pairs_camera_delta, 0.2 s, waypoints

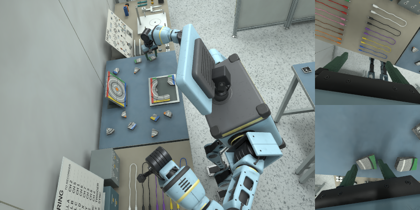R -44 -370 1858, 15 57 81, -92 38 -10, 61. L 37 308 998, 16 57 80, -19 -78 59, 110. Base. Camera 2158, -15 -57 -80

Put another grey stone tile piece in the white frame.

R: position x=+0 y=+0 z=+0 grip=-39
